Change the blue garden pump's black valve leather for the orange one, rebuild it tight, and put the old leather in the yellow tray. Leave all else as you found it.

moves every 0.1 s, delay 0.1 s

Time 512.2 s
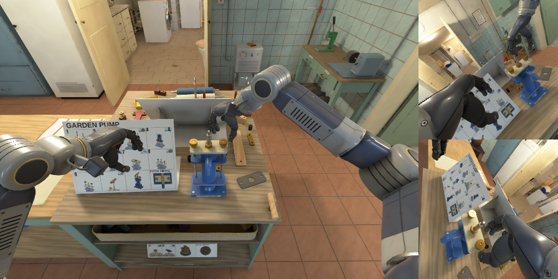C542 R515605368500600499428500569046t515516624i524577626m506578625r490540566l479539559e594577306 L453598336518595526474530408046t515484624i524423626m506423625r490460566l479461559e399613259 E500543

hold
hold
hold
R502499498 L501499498
L502499498
hold
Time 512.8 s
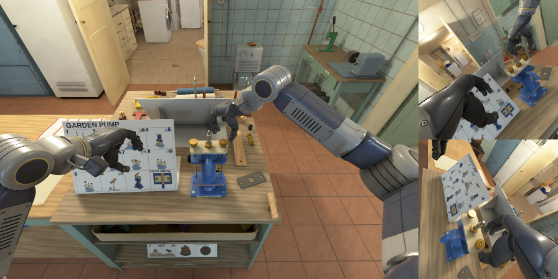C543 R516605368500600500428500569046t515516624i524577626m506578625r490540566l479539559e594577306 L453598336518595525474529408046t515484624i524423626m506423625r490460566l479461559e399613259 E500543

L501500499
hold
R500501499t500502500i499498500m500498500
R500514499t500505500i499497500
R500530499t500502500i500499500
R501526500501500500500e501513496
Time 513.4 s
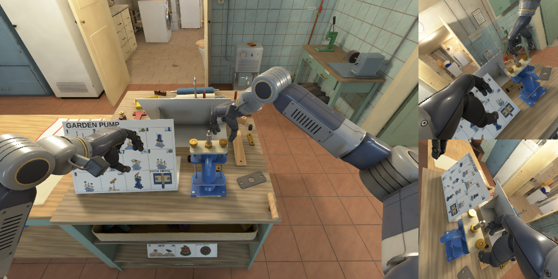C543 R516607368500600499428500569043t515518624i524575626m506576625r490540566l479539559e594579305 L453598336518595525474529408046t515484624i524423626m506423625r490460566l479461559e399613259 E500543

R501511500
R501501499
hold
hold
Rt500502500i500497500m500498500
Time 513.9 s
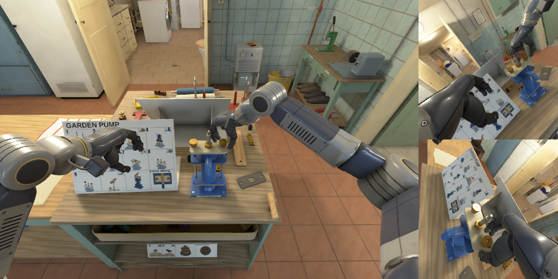C543 R516614368500600500428500569042t515518624i524576626m506576625r490540566l479539559e595582304 L453598336518595525474529408046t515484624i524423626m506423625r490460566l479461559e399613259 E500543

Rt500504500i500494500m500495500
hold
Rt500504500i500494500m500495500
Rt500504500i500494500m500495500
Ri500494500m500495500
Rt500504500i500494500m500495500
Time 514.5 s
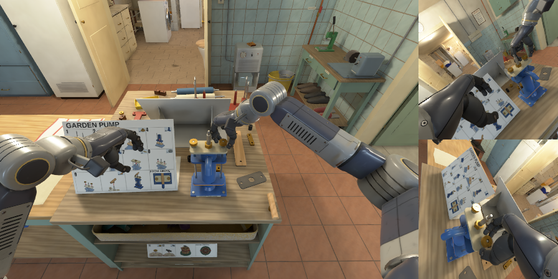C543 R516614368500600500428500569030t515523624i524567626m506569625r490540566l479539559e595582304 L453598336518595525474529408046t515484624i524423626m506423625r490460566l479461559e399613259 E500543

Rt500504500i500494500m500495500
Rt500504500i500499500m500495500
Rt500503499i499496499m500498499
Rt502518494i498489496m500492496r500500498l500500498
Rt503528490i497484494m500487494r500500497l501500497
hold
Ri497484494m499486494r500500497l501501497
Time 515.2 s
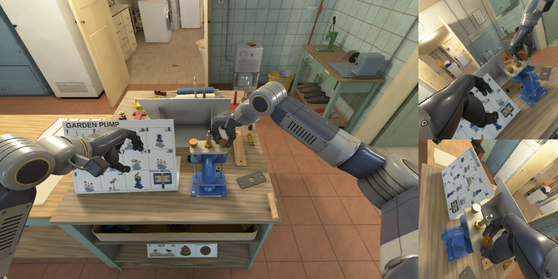C543 R516614368500600500428500569021t515528624i524563626m506564625r490540565l479539559e595582304 L453598336518595525474529408046t515484624i524423626m506423625r490460566l479461559e399613259 E500543

Rt502527490m499486494r500500497
Rt502528490l500500498
Rt503529489i497483494r500500497l500500498
Rm500486494l500500498
Rt503530488m500485493r500501497l500501498
Rt503531487i497482493l500501498
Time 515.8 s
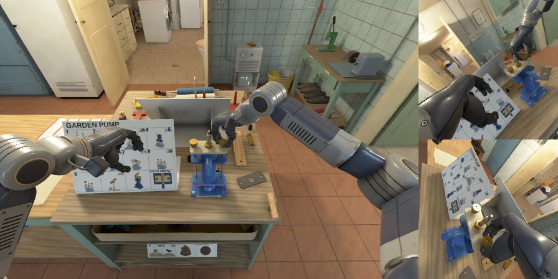C543 R516614368500600500428500569019t515529624i524562626m505564625r490540559l479540554e595582304 L453598336518595525474529408046t515484624i524423626m506423625r490460566l479461559e399613259 E500543

R501499499500505500500t503532487m500484493r500501498
R502499499500511500500i497481493r500501498
R502498499500515500500t503533486l500501499
R502498499500516500500t505535484i496481492m499482491r500501499
R502498499500516500500t506536484i495481492m499481491r500502499
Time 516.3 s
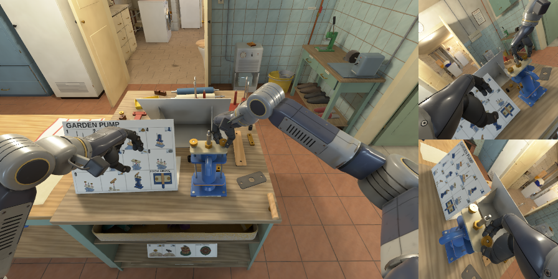C543 R516614368500600500438500578019t513529624i525561626m507564625r490541556l478541552e595582304 L453598336518595525474529408046t515484624i524423626m506423625r490460566l479461559e399613259 E500543

R502499499500516500500e496494504
R503499500500516500500t509536484m498480490
R504499500500517499500
R504499500500517499500t513536484
R504498500500516500500
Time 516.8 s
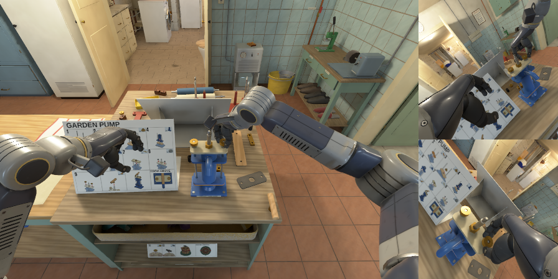C543 R515614368499600500463500593019t509529623i523560625m507565625r490543556l478542551e593580306 L453598336518595525474529408046t515484624i524423626m506423625r490460566l479461559e400613259 E500543

R505498499500513500500
R504498499500509499500t514536483
R504498499500507499500
R504498499500507500500
R504498499500507500500e497494503
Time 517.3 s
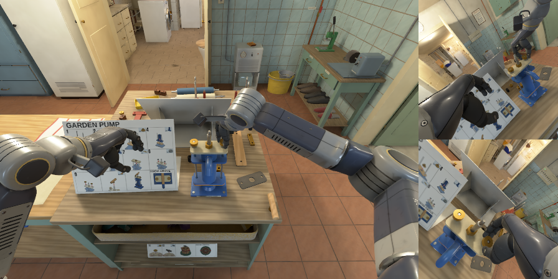C543 R515614368500600500482500598019t511529624i523561625m506565625r490543556l478542551e591579307 L453598336518595525474529408046t515484624i524423626m506423625r490460566l479461559e400613259 E500543

R504498499500506499500e497494503
R504498499500506499500
R504498498500506500500t513536483
R504498498500507500500
R504498499500507500500
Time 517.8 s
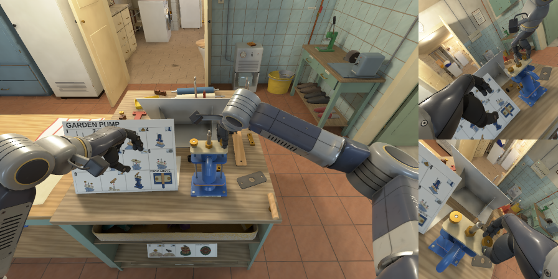C543 R516614368500600500491500600019t512529623i523561625m506565625r490543556l478542551e589578308 L453598336518595525474529408046t515484624i524423626m506423625r490460566l479461559e400613259 E500543

R504498499500506500500
R504498498500506499500
R504498498500507499500t514536483i497480492
R504498499500507500500
R503498498500506500500
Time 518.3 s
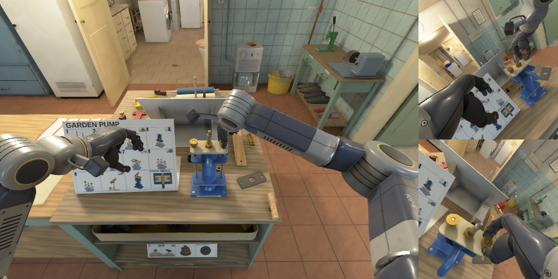C543 R516614368500600501502499600019t513529624i524561626m506565625r490543556l478542551e587578309 L453598336518595525474529408046t515484624i524423626m506423625r490460566l479461559e400613259 E500543

R503499498499506500500
R503499498499506500500
R503498498500507499500
R503499498500507499500
R502499498500506500500
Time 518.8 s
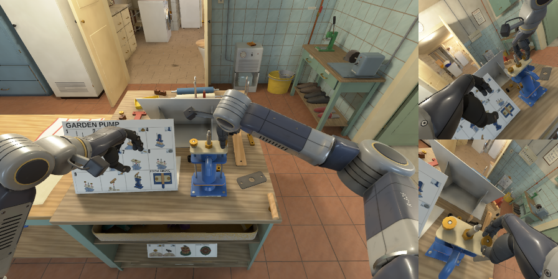C543 R516614368500600500511500599019t514529624i525561626m506565625r490543556l478542551e585578310 L453598336518595525474529408046t515484624i524423626m506423625r490460566l479461559e399613259 E500543

R503499498500506500500
R503499498499507500500
R502499498499507500500
R502499498500506500500
R502499498500506500500e494495503
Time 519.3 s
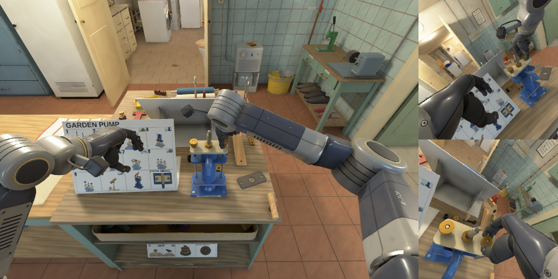C543 R516614368500600500521500598019t514529624i525561626m506565625r490543556l478542551e582578311 L453598336518595525474529408046t515484624i524423626m506423625r490460566l479461559e399613259 E500543

R503499497500507500500
R503499498500507500500
R502499498499506499500
R502499497499506499500
R502499497500507500500
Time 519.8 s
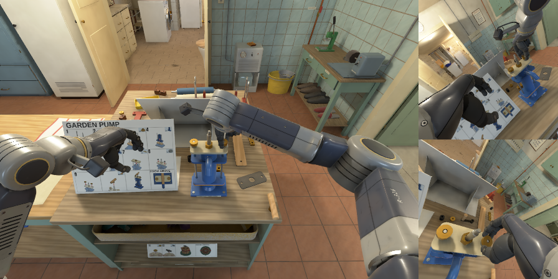C543 R516614368500600501530500595019t514529624i525561626m506565625r490543556l478542551e580576312 L453598336518595525474529408046t515484624i524423626m506423625r490460566l479461559e400613259 E500543

R503499497500507500500t507533484i496480491m499479489
R504499496499506500500t493525487i497483492m499482491
R503498492499505500500t491512494i497482492m500482492
R502498492499506500500i496483493
R502498492499506500500t491514494i495482493
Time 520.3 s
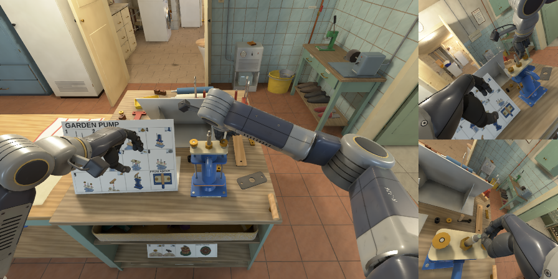C543 R516614368499600501540499592000t529551616i525556624m506560624r490543556l478542551e577576312 L453598335518595525474529408046t515484624i524423626m506423625r490460566l479461559e399613258 E500543

R501499492499505500500t491516493i494482493m496481492
R501499492499508500500i496480492m495481491
R502500492499513500500t491517491m496479490
R502500492499510499500i495479491
R502500491498504499500i500477490m502480490
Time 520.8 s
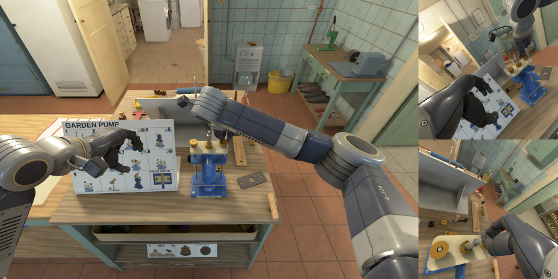C543 R516614369499600502554499584000t527553617i519557626m503559625r490543556l478542551e573576313 L453598335518595525474529408046t515484624i524423626m506423625r490460566l479461559e399613258 E500543

hold
Rt493515492i499477490m497482491
R500498497500500500500
hold
Rt490517490i495477490m499485492
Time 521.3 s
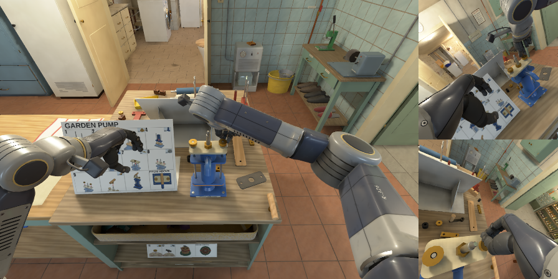C543 R517614369500600501558499582000t530553617i523555626m506552624r490543556l478542551e572576313 L453598335518595525474529408046t515484624i524423626m506423625r490460566l479461559e399613258 E500543

Rt490518489m498485491
R500499499500500500500
Rt489520489i494477489
Rm498487492
R497498496
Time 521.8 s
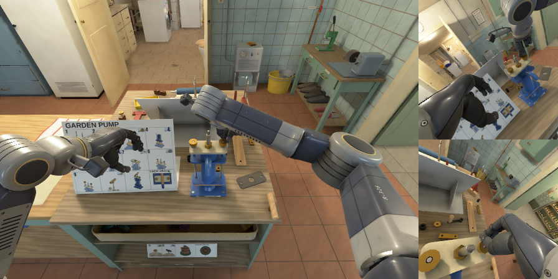C543 R518614371501600502558498581000t532552618i524553626m506548622r490543556l478542551e572576314 L453598336518595525474529408046t515484624i524423626m506423625r490460566l479461559e399613259 E500543

Rt490520488i495477489
Rt492517491i496479491m499491494r500500501
Rt488500499i500494497m500504499r500498503l501498502
Rt490475506i501514499m501521502r500499505l501498507
Rt489466506i502521499m500527503r500498506l500498505
Rt489467507i501517500m501524503l500499503
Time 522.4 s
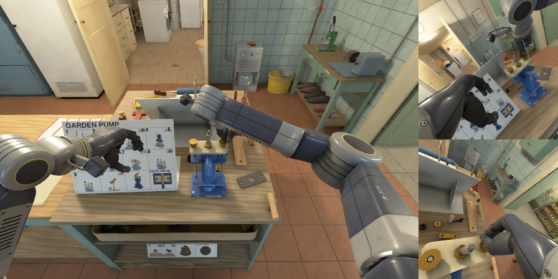C543 R518614371501600502558498581000t530551618i523555626m506552622r490542558l479540553e572576314 L453598336518595525474529408046t515484624i524423626m506423625r490460566l479461559e399613259 E500543

Rt487464506i500512500m500512501r500500502l500500502
Rt484462505r500500502
Rt482458504r500500502
Rt480455503l501500502
Rt477452502r500500502
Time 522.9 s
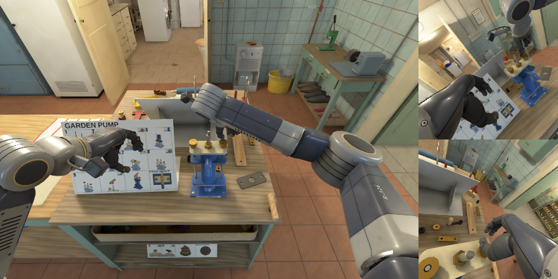C543 R518613372500600503559497580020t526540619i524575625m506576625r490541564l478539558e572576313 L453598335518595525474529408046t515484624i524423626m506423625r490460566l479461559e399613257 E500543

Rt475453501
Rt473454500
Rt472454499r500499501
Rt470455498
Rt470456498
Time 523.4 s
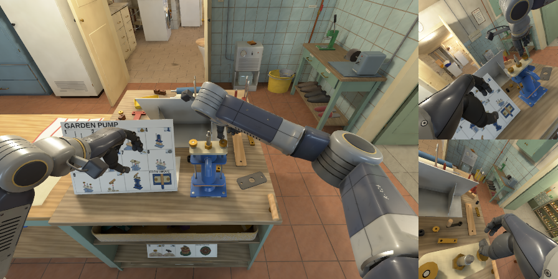C543 R519612372500600504560497580025t524536621i524575625m506576625r490541566l479539560e572575312 L453598334518595525474529408046t515484624i524423626m506423625r490460566l479461559e399613256 E500543

Rt469457498
Rt469459497
Rt470460497
Rt471460498
Rt473461498
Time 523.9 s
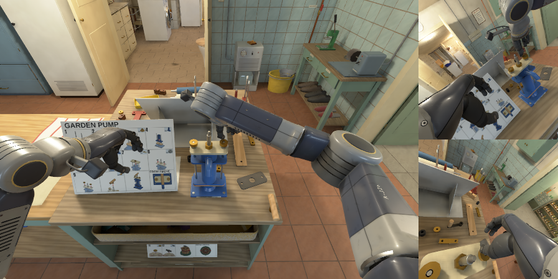C543 R518612372500600504560497580023t521538621i524575625m506576625r490540566l479539560e572575312 L453598334518595525474529408046t515484624i524423626m506423625r490460566l479461559e399613256 E500543

Rt472462498
Rt474461499
R498503482496488500500t476460500
R495503478495469499500t477460500
R494503477496455499500t478458501e536508488
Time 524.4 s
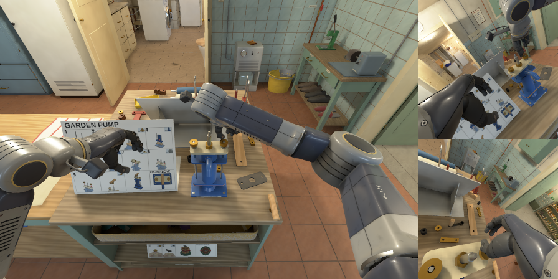C543 R518613371500600503555497583019t521541620i524575625m506576625r490540566l479539560e574576311 L453598334518595525474529408046t515484624i524423626m506423625r490460566l479461559e400613256 E500543

R496502477497450499500t480454503e539507485
R499502478498450499500t483451504e537508483
R502502480498450499500t483448505e531510483
R505506485498451499500t488448504e524511485
R506511497499453500500t495469500
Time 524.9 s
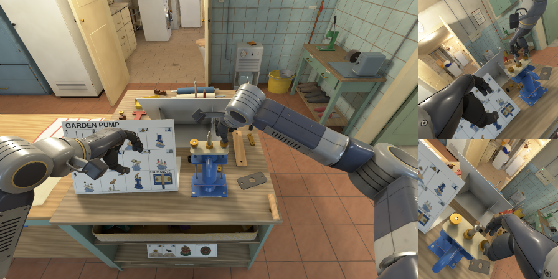C543 R515611368500600501473499596032t509528622i524575625m506576625r490540566l479539560e592578307 L453598335518595526474530408046t515484624i524423626m506423625r490460566l479461559e400613258 E500543

R501504506500461502500t506509501
R499502505500479501500t509519503
Rt508518502
Rt506510500
Rt503500500i500495500m500495500
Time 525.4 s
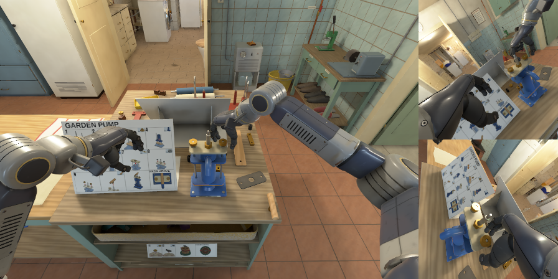C543 R516614368500600500427500569046t512514624i524575625m506576625r490540566l479539560e595582303 L453598336518595525474529408046t515484624i524423626m506423625r490460566l479461559e399613259 E500543

Rt502504500
R501500500t501504500i500495500m500495500
Ri500495500m500495500
Rt500505500i500495500m500495500
Rt500504500i500495500m500495500
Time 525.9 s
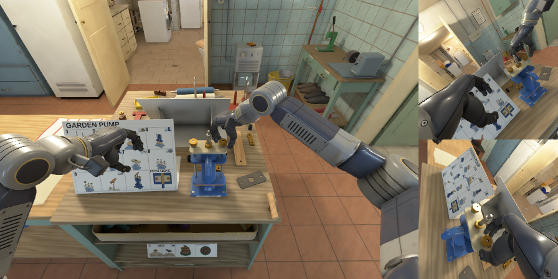C543 R516614368500600500428500569034t515521624i524569625m506570625r490540566l479539560e595582304 L453598336518595525474529408046t515484624i524423626m506423625r490460566l479461559e399613259 E500543

Rt500504500i500495500m500495500
Rt500504500i500495500m500495500
Rt500504500i500499500m501500500
Rt500505500m500501499
Rt500504499i499496499m500497499
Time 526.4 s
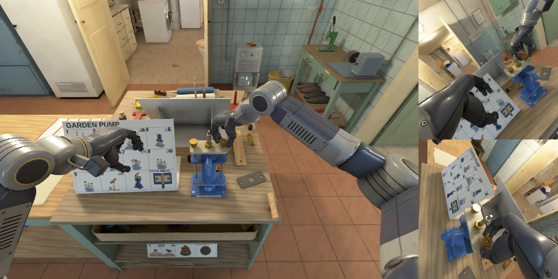C543 R516614368500600500428500569024t515526625i524564626m506565626r490540566l479539560e595582304 L453598336518595525474529408046t515484624i524423626m506423625r490460566l479461559e399613259 E500543

Rt501518495i498488497m499488496r500501498l500500498
Rt503530488i497481493m499481493r500500497
Rt504536483i497478491m499479490l501500497
Rt504536484m499481491r500500497
Rt504537484m499481491r500500497l501500498
Rl500500498
Rr500500497l500500498
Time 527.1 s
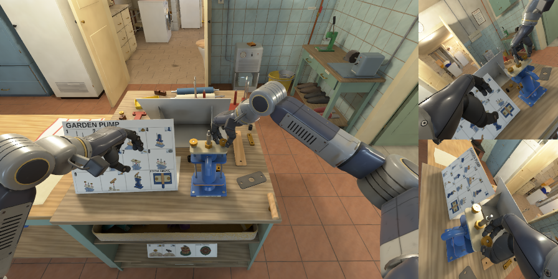C543 R516614368500600500428500569018t514529624i525561625m504563625r491540562l479539556e595582304 L453598336518595525474529408046t515484624i524423626m506423625r490460566l479461559e399613259 E500543

hold
Rm502480491r500500497l500501498
hold
R502499500500502500500
R502499499500508500500t505536483r499501498l500501498
R502499499500514500500
R502499500500516500500
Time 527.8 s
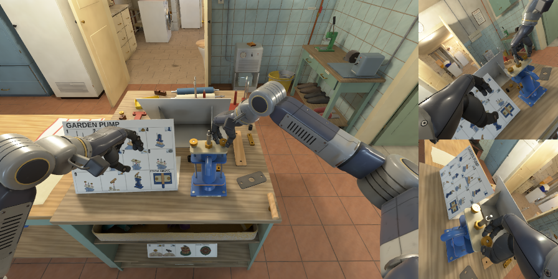C543 R516614368500600500431500572018t514529624i526560625m504563626r491540558l479541553e595582304 L453598336518595525474529408046t515484624i524423626m506423625r490460566l479461559e399613260 E500543

R502499500500516500500t508536483r500502499l500501499e499495502
R502499500500517500500
R503500500500517500500
R503500500500517500500
R503500500500515500500t513537483i495483493m500478489r500501500
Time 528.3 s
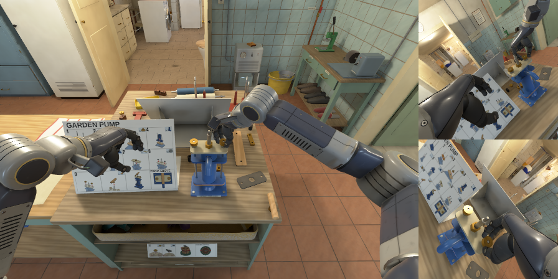C542 R515614368500600500454500589017t509529623i525558624m505564626r490542556l478542551e594580305 L453598336518595525474529408046t515484624i524423626m506423625r490460566l479461559e399613260 E500543

R504499501500511500500
R504499501500508499500t516537483
R504499500500507499500
R505499500500507500500t518537483e498496502
R505499501500507500500e498496502
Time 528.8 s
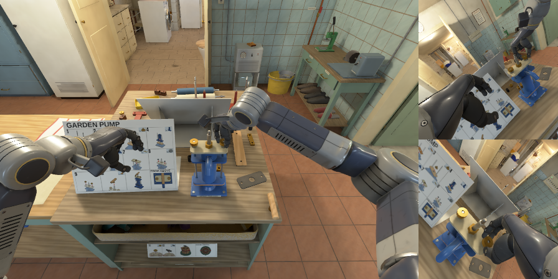C542 R515614368500600500471500596017t507529623i525558625m504564626r490543556l478542551e592580307 L453598336518595525474529408046t515484624i524423626m506423625r490460566l479461559e400613260 E500543

R505499500500507500500e498496502
R505499500500507500500t518538482i495483492
R505499501500507499500
R505499500500507499500t519538482i495482492m501478488
R505499500500507500500
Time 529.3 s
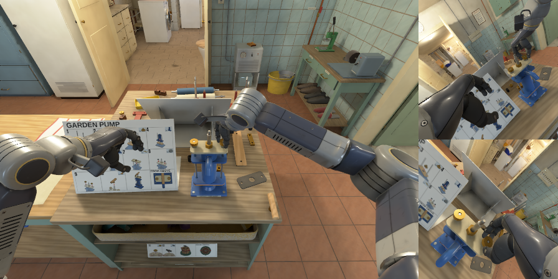C543 R515614368500600501480499598017t509529623i525558625m504564626r490543556l478542551e591578307 L453598336518595525474529408046t515484624i524423626m506423625r490460566l479461559e400613260 E500543

R505499500500507500500
R505499500500507500500
R505499500500507499500t518538481
R506499499499507499500t502529486m497476488
R506498495499507500500t492515493i497483493m498480492
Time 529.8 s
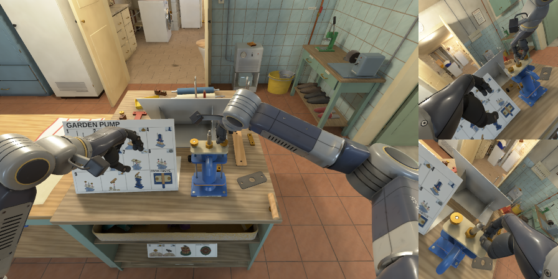C543 R515614369500600501490499600000t529550616i523555624m508561624r490543556l478542551e590578308 L453598336518595525474529408046t515484624i524423626m506423625r490460566l479461559e400613259 E500543

R505498493500506500500
R505498492500506499500t491515493i497482493
R505499492499508499500t491517491i496480492m494480490
R505499493499511500500
R505500492499514500500t492517491i497479491m494478489
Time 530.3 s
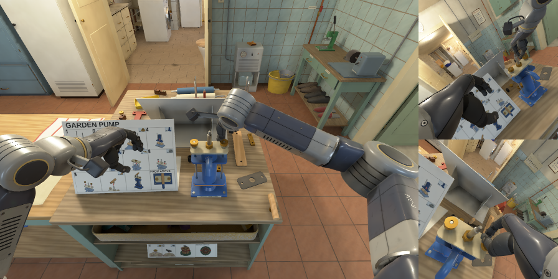C543 R516614369500600501502499600000t528552617i522556625m510559626r490543556l478542551e587578308 L453598335518595525474529408046t515484624i524423626m506423625r490460566l479461559e400613258 E500543

R505500492499516500500t491519490e487496506
R504500492499517499500t491520489m495477488
R505501492499517499500i492478491
R505501493498516499500i492478490m495475487
R503501492498516500500
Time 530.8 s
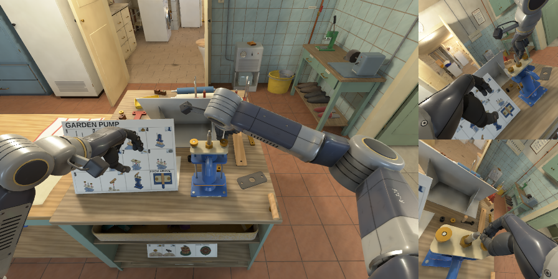C543 R516613369499600502530498595000t530551618i526556626m507559627r490543556l478542551e581576311 L453598335518595525474529408046t515484624i524423626m506423625r490460566l479461559e400613258 E500543

R503501492498516500500t492521488i494477489
R503502491498516499500
R502501490499514499500i495477489
R501501490499508500500
hold
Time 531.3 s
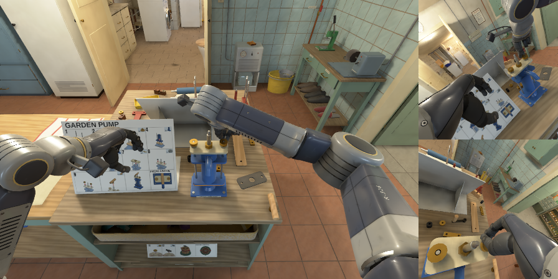C543 R516613369500600502555499583000t528551619i522555626m508557627r490543556l478542551e573576313 L453598335518595525474529408046t515484624i524423626m506423625r490460566l479461559e399613258 E500543

hold
R501498497500500500500
hold
Ri495476489
Rt493521487
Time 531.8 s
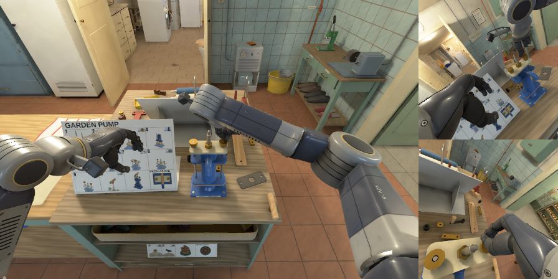C543 R517613370500600502557498582000t528551619i523555626m507553625r490543556l478542551e572576313 L453598335518595525474529408046t515484624i524423626m506423625r490460566l479461559e399613258 E500543

hold
R497499494m497482489
hold
R500499498500500500500
hold
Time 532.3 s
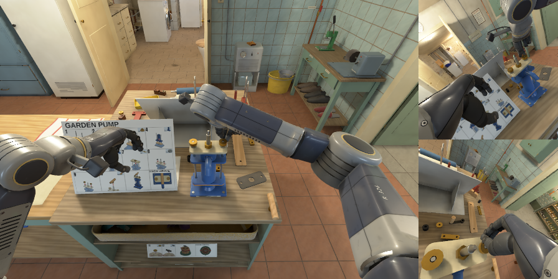C543 R517613371500600502557498582000t528551619i525556627m507551625r490543556l478542551e572576313 L453598335518595525474529408046t515484624i524423626m506423625r490460566l479461559e399613258 E500543

hold
Ri493475489
Rt495521488i494476489m498488492
Rt492510494i496485493m499497496r500499502l500499501
Rt491486503i500506499m500514501r500499504l501499503
Rt488469506i500518499m500524502r500497507l501498507
R498498496t489469506i500517500m500522502r500498508l500498505
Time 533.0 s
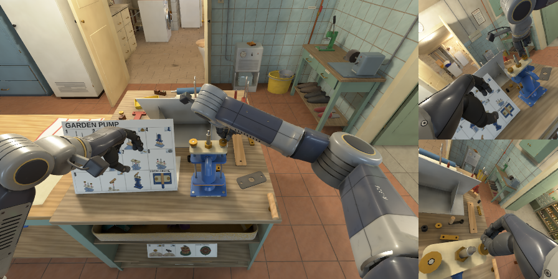C543 R517613371500600503558498582000t526549619i524556626m506550623r490542558l478541552e572576314 L453598336518595525474529408046t515484624i524423626m506423625r490460566l479461559e399613259 E500543

Rt488465506i500514500m500518502l500499502
Rt487462505m500508501r500500502l500500502
R497500490t486459503i500503499r500500501
Rt484456503
Rt482453502l500500501
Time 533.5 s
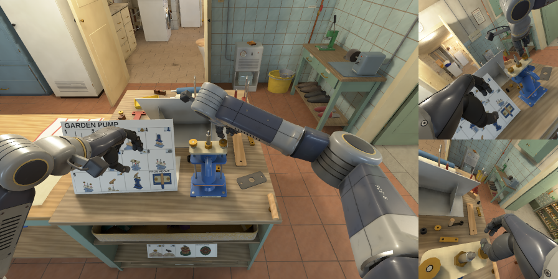C543 R518613372500600504559497581020t523540619i524575626m506575626r490540565l479540558e572576313 L453598335518595525474529408046t515484624i524423626m506423625r490460566l479461559e399613257 E500543

Rt481453501
Rt480454501l500499501
R494502484497494500500t479455500
R492504479495477499500t478456500
R490506475495460499500t477456500
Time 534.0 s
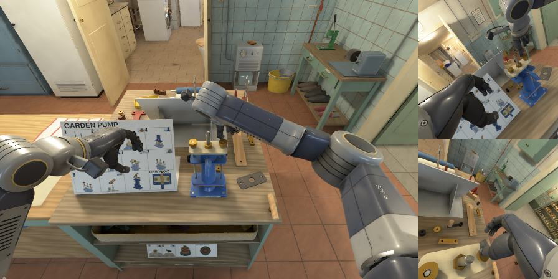C543 R518612372499600504558497582025t522536620i524576625m506575626r490540566l478539559e572575312 L453598334518595525474529408046t515484624i524423626m506423625r490460566l479461559e399613257 E500543

R493506475497452499500t476455500e538509486
R497505478497450499500t476452501e539509483
R500504480497450499500e533509483
R503503481498450499500t480449503e527510484
R507502483499452499500t484448505e520509487
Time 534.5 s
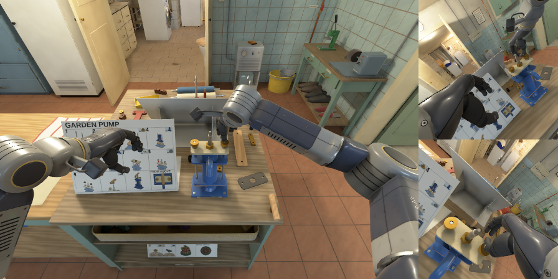C543 R515613369500600501480499598012t514548616i524576625m506575626r490540566l478539559e591579305 L453598334518595525474529408046t515484624i524423626m506423625r490460566l479461559e400613256 E500543

R510501485499456500500t495458509i500497501m500496500
R512501488499472500500t503469510i500496500m500494500
R512500490499489500500t506474510i500495500
Rt505477510i500494500m500494500
R508499490t504477511i500495500m500494500
